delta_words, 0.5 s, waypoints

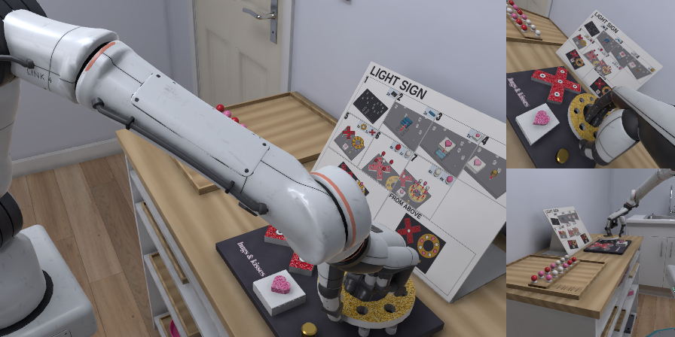R 144 569 510, 0 100 1, 67 0 74, 38, tips 21 37 176, 34 96 178, 8 96 178, -15 61 79, -31 60 72. Base. Camera 639, 0 54 84, 100 0 0

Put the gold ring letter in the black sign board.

R right 5 down 5 near 10 tipaway 0 close 15t501516496i499493498m500492498r500500500l501500500 B501500500
